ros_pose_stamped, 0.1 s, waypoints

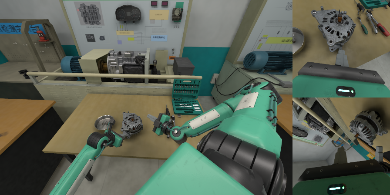R 455 -388 221, 99 0 -17, -13 61 -78, 0. L 520 -225 106, 19 -69 -70, -96 -26 0, 0. Camera 118 -61 734, 59 -52 -62, -67 -75 0
right_pose: {position: {x: 0.4547, y: -0.3884, z: 0.2205}, orientation: {x: -0.336, y: 0.686, z: -0.284, w: 0.580}}
right_gripper: {position: 0.0000}
left_pose: {position: {x: 0.5198, y: -0.2253, z: 0.1064}, orientation: {x: 0.734, y: -0.560, z: 0.306, w: 0.233}}
left_gripper: {position: 0.0000}

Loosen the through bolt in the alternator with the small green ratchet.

right_pose: {position: {x: 0.4541, y: -0.3718, z: 0.2172}, orientation: {x: -0.292, y: 0.704, z: -0.109, w: 0.638}}
right_gripper: {position: 0.0042}
left_pose: {position: {x: 0.5211, y: -0.2292, z: 0.1025}, orientation: {x: 0.734, y: -0.560, z: 0.306, w: 0.233}}
